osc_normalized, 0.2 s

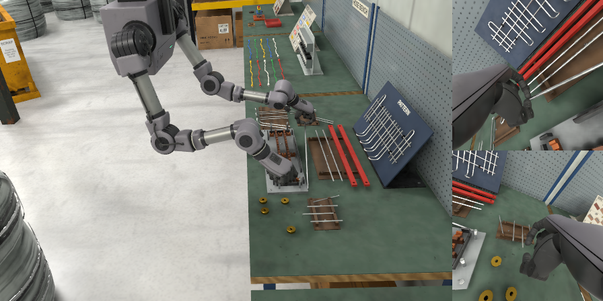R 552 -318 135, 6 14 -99, 97 -25 2, 7, tips 16 31 108, 22 62 110, 5 44 74, -11 40 66, -27 38 60. L 630 228 76, -1 19 -98, -98 -17 -3, 0, tips 16 -38 108, 21 -53 110, 5 -45 64, -12 -42 57, -28 -40 52. Base. Camera 602 -1425 955, -18 83 -52, 98 17 -7

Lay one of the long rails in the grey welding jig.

[0.173, 0.270, -0.090, 0.056, -0.013, 0.108, 0.86, 0.000, 0.000, 0.000, 0.000, 0.000, 0.000, 0.000, 0.000, 0.000, 0.000, 0.000, 0.000, 0.000, 0.000, 0.000, 0.056, -0.014, 0.072, 0.039, -0.003, -0.033, 1.00, 0.000, 0.000, 0.000, 0.000, 0.000, 0.000, 0.000, 0.000, 0.000, 0.000, 0.000, 0.000, 0.000, 0.000, 0.000, 0.000, 0.000, 0.000]
